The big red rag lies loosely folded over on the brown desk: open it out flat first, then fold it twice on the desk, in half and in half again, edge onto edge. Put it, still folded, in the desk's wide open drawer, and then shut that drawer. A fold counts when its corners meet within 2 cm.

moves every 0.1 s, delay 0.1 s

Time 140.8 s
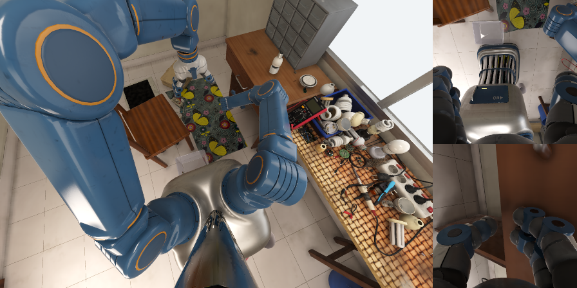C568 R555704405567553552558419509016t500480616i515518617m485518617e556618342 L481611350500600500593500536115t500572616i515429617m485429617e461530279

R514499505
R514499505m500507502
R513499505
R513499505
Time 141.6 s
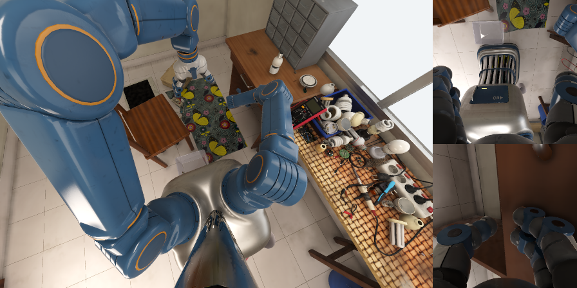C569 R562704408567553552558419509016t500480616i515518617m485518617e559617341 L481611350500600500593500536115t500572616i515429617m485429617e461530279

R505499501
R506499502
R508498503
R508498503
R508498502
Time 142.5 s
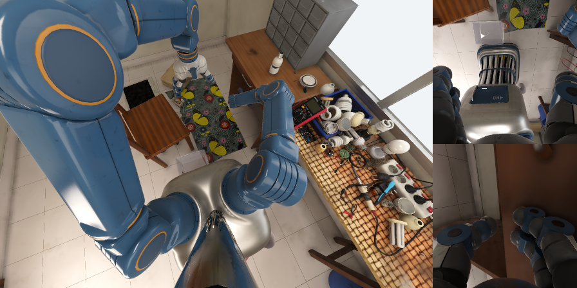C569 R566704409567554552558419509016t500480616i515518617m485518617e560617341 L481611350500600500593500536115t500572616i515429617m485429617e461530279

R508498503501500500500m500508503
R508498503
R509498503m500509503
R511499504
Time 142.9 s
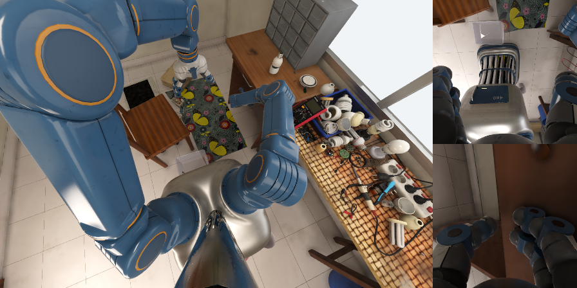C568 R567704410567553552558419509015t500480616i515518617m485517617e561617341 L481611350500600500593500536115t500572616i515429617m485429617e461530280

R512499504500499500500m500511504
R500500500m500512505
R499501500500500500500m499514505
Rm499513504
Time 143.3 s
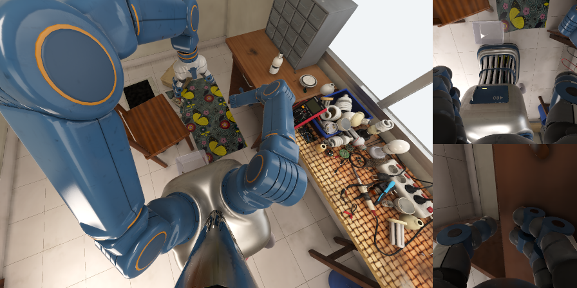C569 R566704409567553552558419509016t500480616i515518617m485519618e561617340 L481611349500600500593500536115t500572616i515429617m485429617e461530279

hold
Rm499509502
Rm499508502
R500497499t500495500i500505500m499513501
R492494494t500490500i500511500m499519500
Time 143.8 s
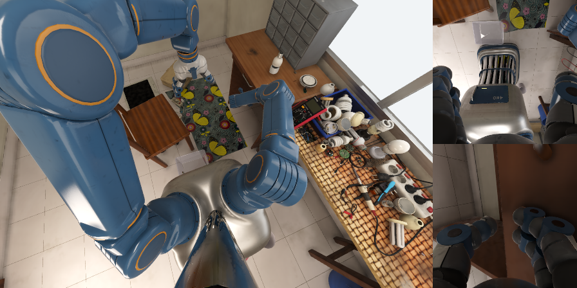C569 R566704409567553552558419509017t500480616i515518617m485521618e560617341 L481611350500600500593500536115t500572616i515429617m485429617e461530279

R483492488t500485500i500516500m499525498
R474492483t500482500i500518500m500518498
R471492480t500484500i500517500m500509498
R471491481m500502500
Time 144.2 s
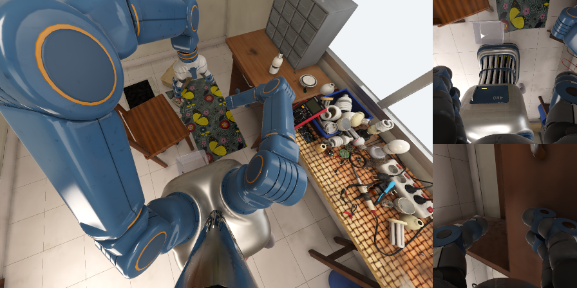C569 R559701404567553552558419509048t500466616i515531617m484541618e559614342 L481611350500600500593500536115t500572616i515429617m485429617e461530279

R475492484500500500500m500499500
R481494487i500503500e496499501
R487496491
hold
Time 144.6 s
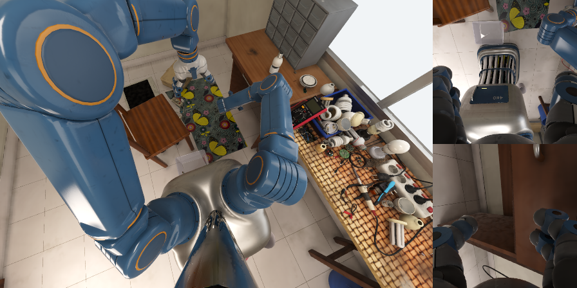C569 R548698397567553553558419509064t500456616i515542617m484543617e556611343 L481611350500600500593500536115t500572616i515429617m485429617e461531279

hold
hold
R500500499
hold
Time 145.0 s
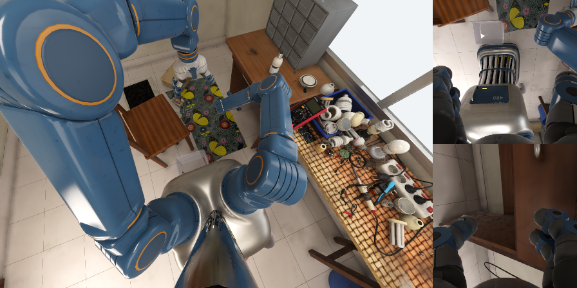C569 R547698396567553552558419509065t500456616i515543617m484543617e556612343 L481611350500600500593500536115t500572616i515429617m485429617e461530279

hold
hold
hold
hold
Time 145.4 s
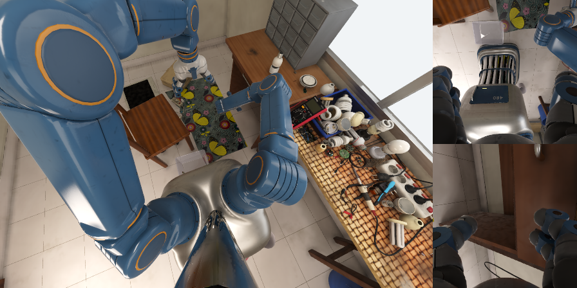C569 R546698396567553552558419509065t500456616i515543617m484543617e556612343 L481611350500600500593500536115t500572616i515429617m485429617e461530279

hold
hold
hold
hold
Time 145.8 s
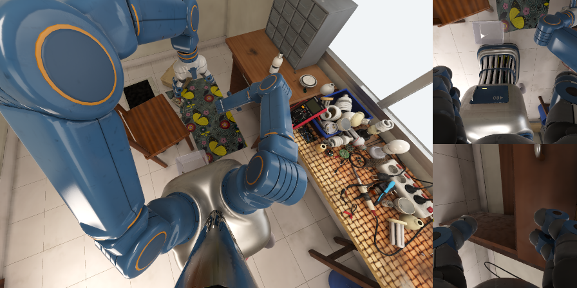C569 R546698396567553552558419509065t500456616i515543617m484543617e556612343 L481611350500600500593500536115t500572616i515429617m485429617e461530279

done
